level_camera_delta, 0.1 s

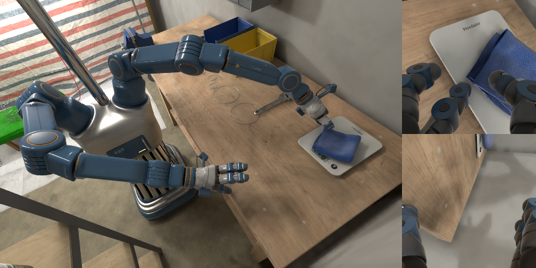R 15 554 226, 95 32 -4, 32 -95 -1, 115, tips 0 -71 116, 15 71 117, -15 70 117. L 359 575 449, 67 70 -26, -5 -30 -95, 36, tips 0 34 116, 15 -40 118, -15 -8 119. Camera 642, -12 80 59, 99 14 0

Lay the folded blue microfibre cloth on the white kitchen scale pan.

R500500500t500500500i500500500m500500500 L499501505500500500501t500500500i500500500m500499501
